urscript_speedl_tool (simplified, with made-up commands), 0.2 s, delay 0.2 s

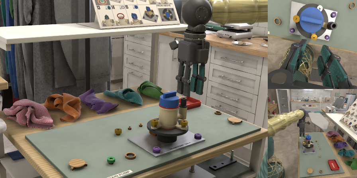R 185 318 1050, 0 100 0, 85 0 52, 38. Camera 533, 1 30 95, 100 -3 0

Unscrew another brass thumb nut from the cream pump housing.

speedl(in_tool([0.000, -0.001, 0.000, 0.00, 0.00, 0.00]), a=5)
rq_move(174)
